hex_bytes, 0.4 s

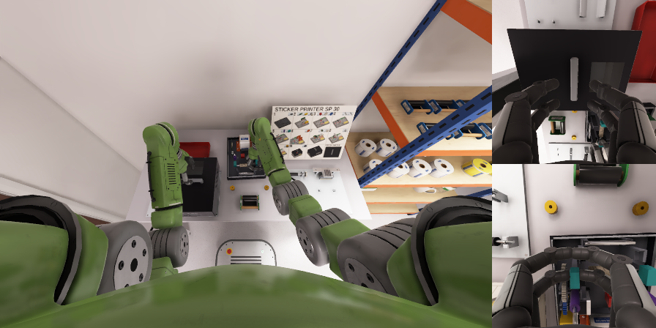R 60 758 414, 2 98 -20, -100 1 -5, 0, tips 19 -7 129, 18 3 129, -18 13 129, -18 -12 129. L -253 636 313, 0 100 0, 0 0 100, 46, tips 18 31 147, 18 -31 146, -18 -31 147, -18 31 146. Base. Head 0 60. Camera 824, 0 87 50, 100 0 0

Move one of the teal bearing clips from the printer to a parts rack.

8068007E1800800800FFF800800800800800800800800800800800800800800800800800800A17800800800800800800800800800800800800800800800800800
